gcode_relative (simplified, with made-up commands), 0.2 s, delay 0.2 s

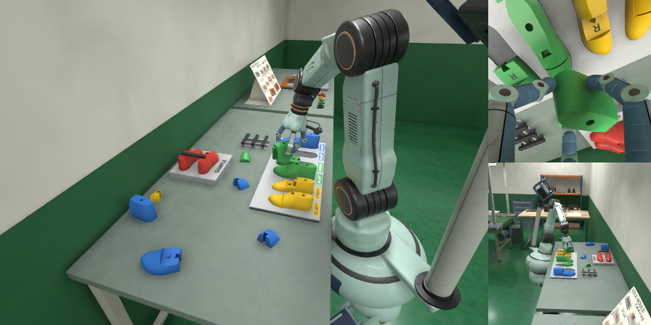R 21 -339 133, 18 -2 -98, 98 1 18, 43, tips 0 -27 146, 27 15 146, -27 15 146. Base. Camera 425 396 598, -25 -81 -54, -95 30 -1

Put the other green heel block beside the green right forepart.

G91 G1 X-47.0 Y-7.7 Z-1.7 A0.1 B-2.0 C-11.8 S28.2
M100 (middle) 1.0 1.2 1.0
